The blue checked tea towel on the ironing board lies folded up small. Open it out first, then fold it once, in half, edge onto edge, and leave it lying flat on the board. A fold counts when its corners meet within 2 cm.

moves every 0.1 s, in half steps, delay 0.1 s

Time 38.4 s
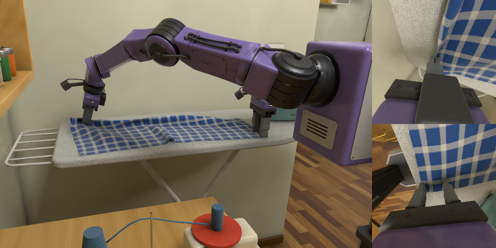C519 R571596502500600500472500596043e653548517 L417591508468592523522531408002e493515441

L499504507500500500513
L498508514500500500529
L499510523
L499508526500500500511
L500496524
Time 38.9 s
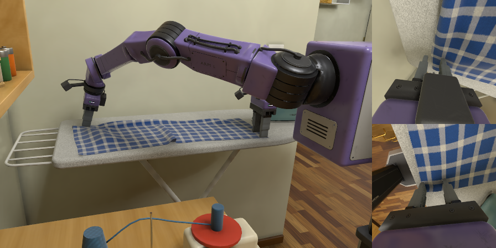C519 R571596502500600500472500596043e653548517 L416591510468592523523531408042e494517443

L501482517
L502462501
L505446485500498497500
L510444448495498490500
L518454411492496485500
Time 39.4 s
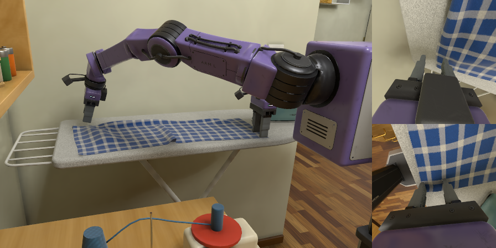C519 R571596502500600500472500596043e653548517 L417586511468592523523531408042e495516444

L526466380487494481500
L530476363485494477500e485448388
L535486354484492476500
L538498354484492473500
L545512355482492472500
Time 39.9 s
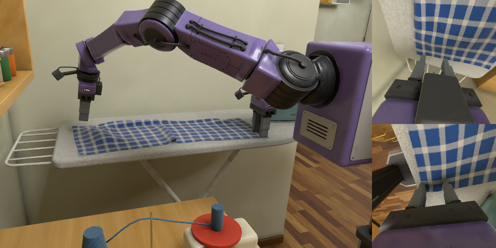C519 R571596502500600500472500596043e653548517 L421580488479597515530521407042e492505427

L548526357482492472500
L553534358481492470500
L550538364482494472500e510478442
L539528399485494477500e510478469
L525518437e509482489
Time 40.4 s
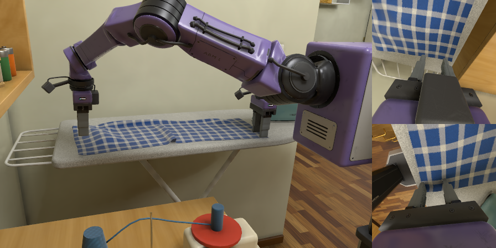C519 R571596502500600500472500596043e653548517 L430584462495600504536505407042e492502409

Le504492498
hold
R500508500
hold
L500504500
R500506500 L498518499e498500512
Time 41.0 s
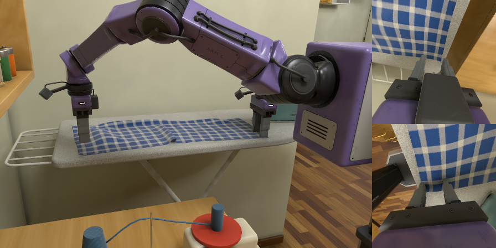C519 R571596502500600500472500596043e653548517 L432585456500600501538501407042e493499408

L498538499e496504520
L498552496e495506527
R500508500 L498556496e495508530
L498544496e496506523
hold
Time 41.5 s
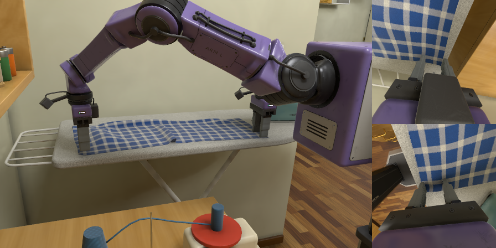C519 R571596502500600500472500596043e653548517 L432593456500600500538500407042e492500411

R500506500
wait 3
L499502502
L499506502498500499500
L499508502
R500508500 L500510500
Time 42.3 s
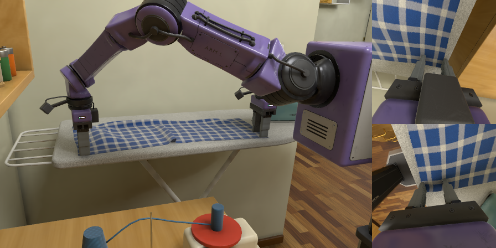C519 R571596502500600500472500596043e653548517 L431595456500600501538501407042e492501413

L500512500
R500506500 L500512500
hold
R500508500
hold
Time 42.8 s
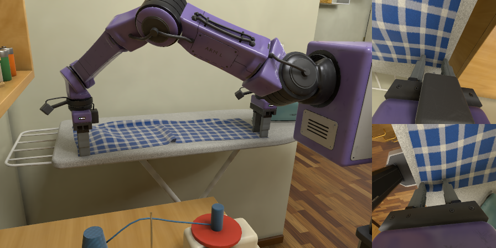C519 R571596502499600500472500596043e653548517 L431596456500600500538500407042e492501413

hold
R500508500498500499490 L500512500500500500490
L500510500
R500506500498500499490 L500510500500500500490
R499508502500500500490 L500510500498498499490
R499508502501500498490 L500510500500498497490
R499508502501500498490 L499510502500498497490
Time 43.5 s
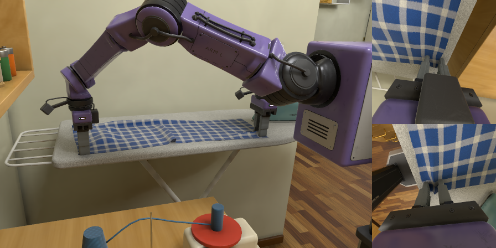C519 R571596502500600500472500596024e653548517 L431596455499600500538500407024e492501413

R499508502500500497490 L500508500501500498492
R499506502498500499494 L500508500500500500500
R499506502498500499494 L500510500500500500494
R500508500 L500510500498500499494
L500510500498500499495
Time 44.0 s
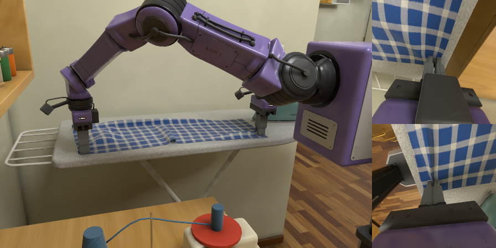C519 R571596503500600500472500596005e653548517 L431596456500600500539500408009e492501413

L500508500500500500495
hold
R500506500500498500500
hold
hold
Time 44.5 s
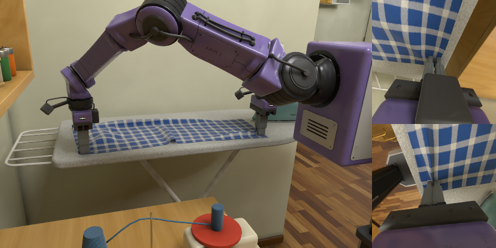C519 R571596503500600500472500596005e653548517 L431596456499600500539500408008e492501413

R500506500498500499500
hold
hold
hold
L488502498500500497500
L480496496500502497500
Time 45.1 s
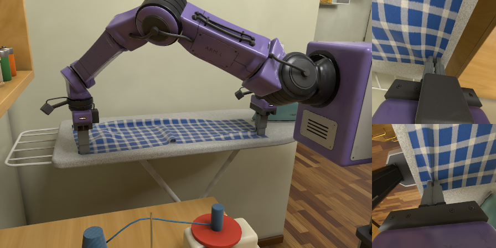C519 R571596503500600500471500596005e653548517 L431596456499600500539500408008e492501413

L468494494
L461496493
L458500491
L457506492
L467508493
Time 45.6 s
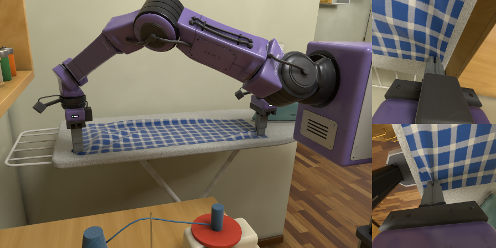C519 R571596503500600500471500596005e653548517 L427594455501600500538500407005e490504414

L478508495
hold
R500508500498500499495 L493508496499500502500
hold
L496508499
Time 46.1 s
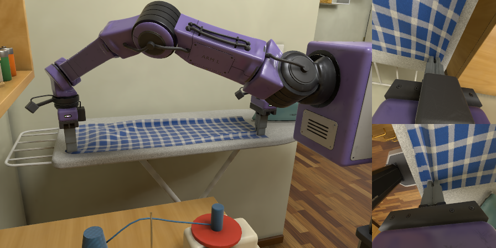C519 R571596503499600500471500596005e653548517 L423594454501600500538500407004e489507415

L496508499499500502490
hold
hold
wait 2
L500496503
L505482510
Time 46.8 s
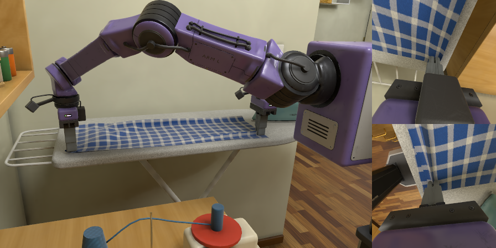C519 R571596503499600500471500596003e653548517 L423594454501600500538500408002e489507415

L504468520
L502456528
L500454537
R500506500500500500500 L496456541
L494470535
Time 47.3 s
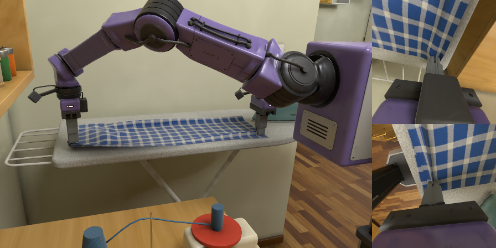C519 R571596503500600500471500596003e653548517 L424587458500600500538500407002e491504417

hold
hold
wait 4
L499500502
L497500500
hold
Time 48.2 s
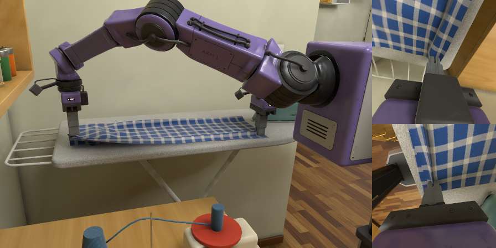C519 R571596503500600500471500596003e653548517 L423584462500600500538500407002e491504420

hold
hold
hold
R490470521506500505500 L490484521508500512500
R482434543514500512500 L479466540516502524500
R472402563520500517500 L471448559524502534500
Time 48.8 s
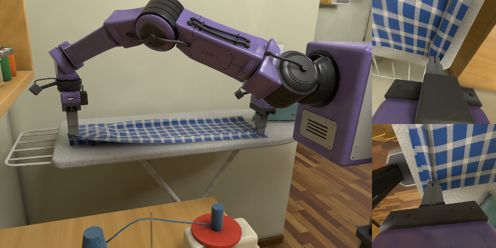C519 R570594504499600501471499596003e653548517 L422584463498600501538502408002e491504420

R469386573522500521500 L468440565527504539500
R468390581523498522500 L469438573529502540500
R465400591523498522500 L468442581529502543500
R463414602524500521500e505464504 L468444593529502543500
R459428612526500522500e499474502 L467446603530504544500
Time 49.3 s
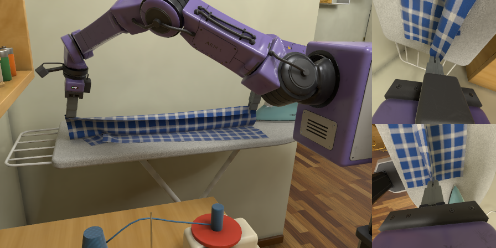C519 R565575518486598515471482594003e654537519 L416573476474595518533527409002e494497417

R460442621526500522500e497488500 L466450613532504546500e511488515
R459452625526500522500 L467456619532504546500e512488544
R459468631525500524500 L467468622530504544500
R458484632523498522500 L467482625529504543500
R460502637523498522500 L466498626529502540500
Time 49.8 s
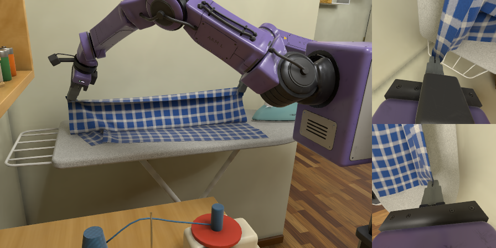C519 R557565541473592529475464590003e653533519 L410565497450578536520551416002e497493423

R460516637524498521500 L467512627529502540500
R461532632523500519500 L467524622528502537500
R463548624520500517500 L469536616525504535500
R466568613517500514500 L474546607521504528500
R470586603514500512500 L477556598516502521500
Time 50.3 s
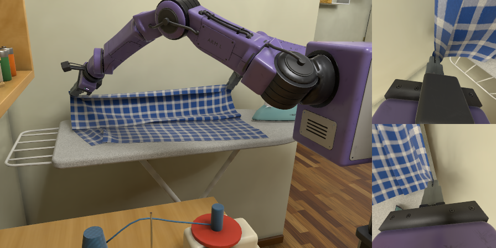C519 R549569566462583541480450584003e649538518 L404567520434557549504568427002e500500442

R472600594511500509500 L480564591511502518500
R475604584509500508500 L481566581510500513500
R483582559 L486552556
R490552533
L495514509
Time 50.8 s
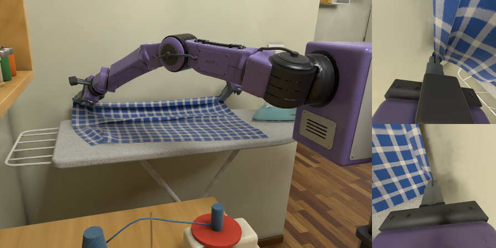C519 R545585582458579545482444581003e639544512 L400578536429547553497573431002e501522456

hold
hold
hold
hold
hold
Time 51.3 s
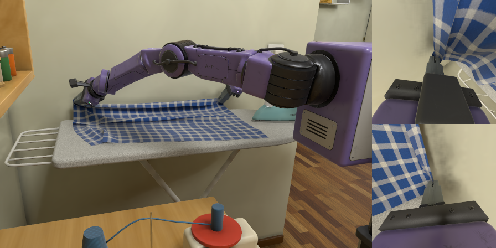C519 R544587583458578546482443581003e637544510 L400579536429546553496573432002e501527456

hold
hold
hold
L504518480495498488500
L508534462488496474500
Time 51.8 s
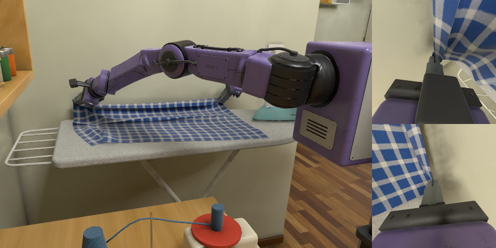C519 R544587583458578546482443581003e637544510 L400579536429546553497573432002e501527456

L514546444484494463500
L519546435485492459500
L520542436487490460500
L521536444488488461514
L518526457492490472500
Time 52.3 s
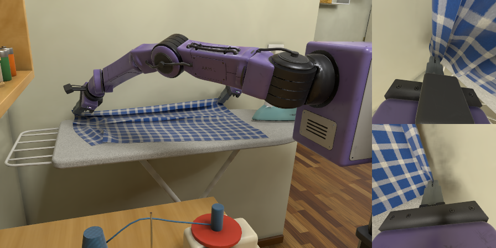C519 R544587583458578546482443581003e637544510 L402587526439565545515565426002e496524450

L512518468494494482517
L508506478
L506496481498498496510
L506482484
L510472482
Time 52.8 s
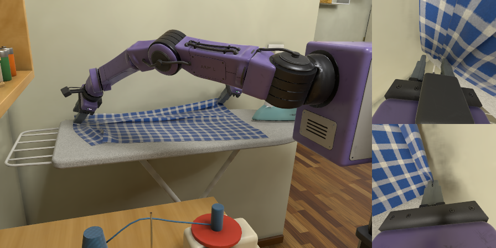C519 R544587583458578546482443581003e637544510 L404589520445573541525561425040e495520446

L514458478
L520448470498496496494
L526452457498486487500
L534462442494476476496
L537476435492468469500
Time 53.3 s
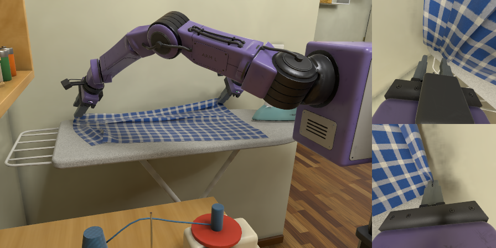C519 R544587583458578546482443581003e637544510 L408581514446575537531559426030e495508441

L540484429491466464496
L541490430491464464500
L543492429493464462495
L543494429491462464500
L545494428490462462495
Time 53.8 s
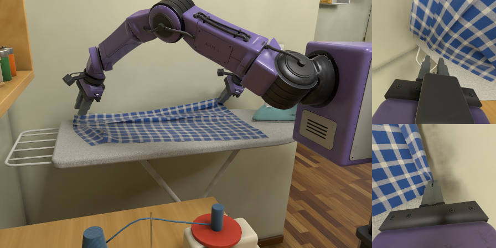C519 R544587583458578546482443581003e637544510 L415579501458588522559546434021e497500436

L545500428490464462500
L547506430491464461494
L546514431491464461500
L547522430491462461497
L547526430490462462500
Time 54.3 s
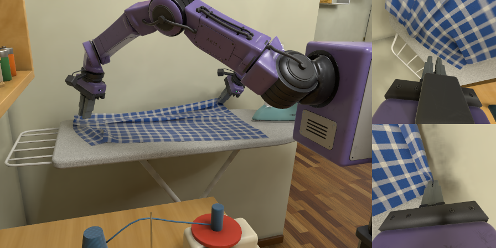C519 R544587583458578546482443581003e637544510 L423580489474596511580528447005e497497433

L547526430490464462495
L547526430491464464500
L544526433491466464500
L534520450494474474500
L522512471496484483500
